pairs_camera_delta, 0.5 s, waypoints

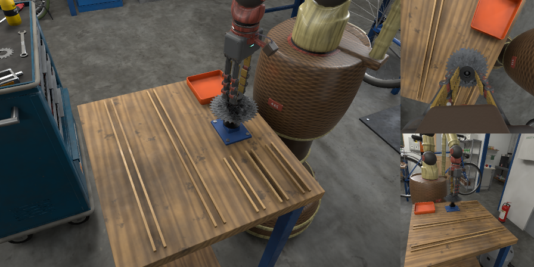R 100 -119 844, -3 70 72, 69 -51 52, 41. Base. Camera 668, 3 -70 -71

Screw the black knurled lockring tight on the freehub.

position x=+0 y=+0 z=+0 rotation rx=+0.0 ry=+0.5 rz=+0.5 grip=+11 | base forward=+0 left=+0 turn_left=+0.0
